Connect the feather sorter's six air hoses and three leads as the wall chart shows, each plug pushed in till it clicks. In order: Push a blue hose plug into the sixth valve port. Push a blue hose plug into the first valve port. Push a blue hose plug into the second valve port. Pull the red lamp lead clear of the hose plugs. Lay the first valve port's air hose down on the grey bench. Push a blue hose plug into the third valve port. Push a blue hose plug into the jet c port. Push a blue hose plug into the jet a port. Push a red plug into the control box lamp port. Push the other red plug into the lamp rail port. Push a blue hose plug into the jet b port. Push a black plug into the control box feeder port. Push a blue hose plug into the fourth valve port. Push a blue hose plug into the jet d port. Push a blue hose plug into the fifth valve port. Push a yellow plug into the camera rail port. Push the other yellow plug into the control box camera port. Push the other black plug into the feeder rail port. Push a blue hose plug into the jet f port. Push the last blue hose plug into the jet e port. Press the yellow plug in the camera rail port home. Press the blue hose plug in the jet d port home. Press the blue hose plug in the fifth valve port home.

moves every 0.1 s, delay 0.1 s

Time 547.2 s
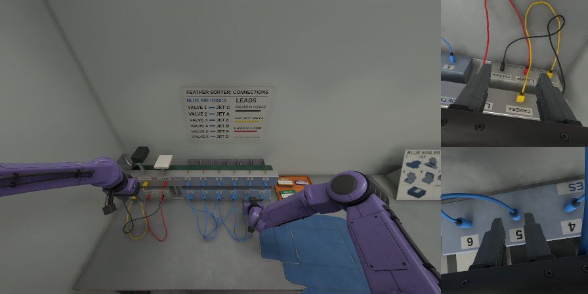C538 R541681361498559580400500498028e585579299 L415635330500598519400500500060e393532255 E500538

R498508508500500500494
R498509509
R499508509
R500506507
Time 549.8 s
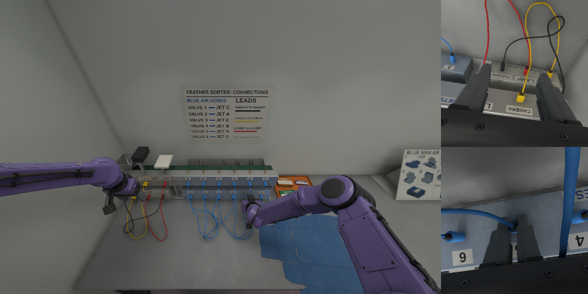C538 R540686367498560580400500498013e581584301 L415635330500598519400500500060e393532256 E500538

hold
hold
hold
R500501509
R500501510
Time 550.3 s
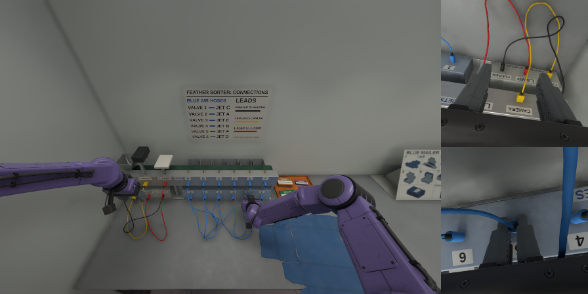C538 R540686367499560580400500498013e581584301 L415635331500598519400500500060e393532256 E500538

R500501511
hold
R500501512
hold
hold
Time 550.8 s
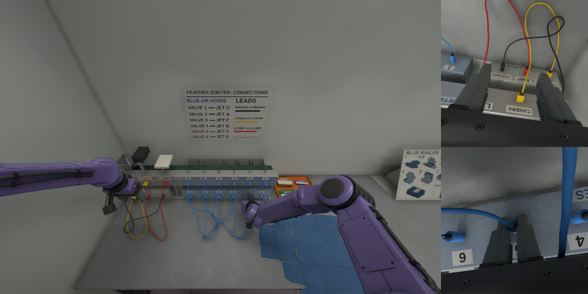C538 R541686367498560580400500498013e581584301 L415635331500598519400500500060e393532256 E500538

hold
R500500510
R500500508
R500500506
R500500504
R500500503
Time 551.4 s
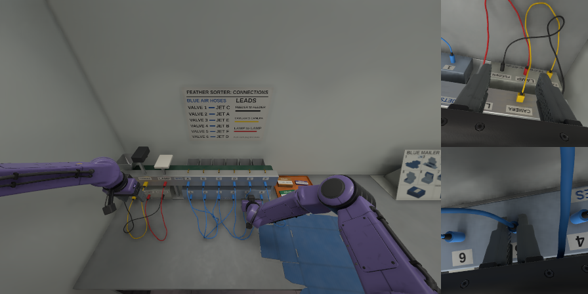C538 R541686366499560580400500498013e581584300 L415635330500598519400500500060e393532255 E500538

R500500501
R500500499
R500500497
hold
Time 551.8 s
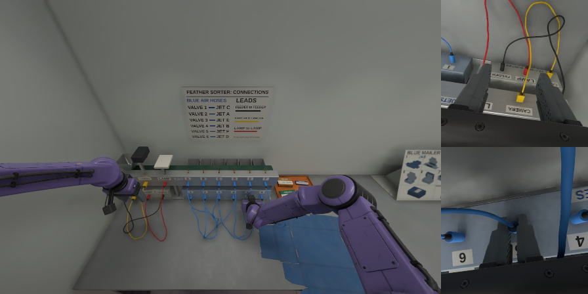C538 R541686366498560580400500498013e581584300 L415635330500598519400500500060e393532255 E500538

hold
hold
R499500499
R499500501500500500514
